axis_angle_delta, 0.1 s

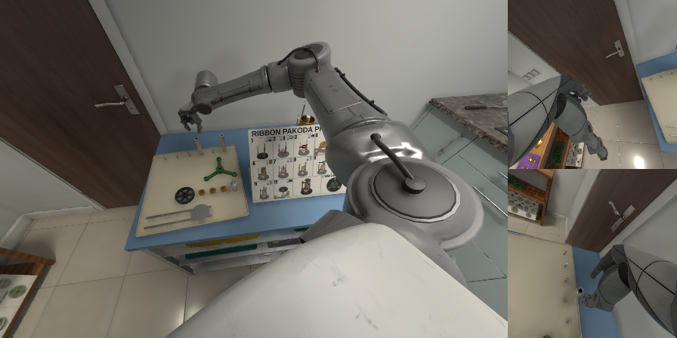R 781 -178 164, -1 0 -100, 84 54 0, 22, tips 14 24 134, 16 78 135, 7 47 80, -11 44 71. L 583 315 464, 0 0 -100, -100 0 0, 104, tips 9 10 133, 25 -112 135, 7 -113 135, -11 -113 131. Base. Head -35 50. Camera 120 -42 640, 52 -37 -77, -57 -82 0

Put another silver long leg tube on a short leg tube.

right position: 0.2 0.1 -1.6; rotation: -0.47 -0.72 -0.52 0.9; gripper: 2.2; thumb: 0.0 0.0 0.0; index: 0.0 0.0 0.0; middle: 0.0 0.0 0.0; ring: 0.0 -0.1 0.0
left position: 0.0 -0.1 0.0
base: 0.0 0.0 0.0
head: 0.1 0.0
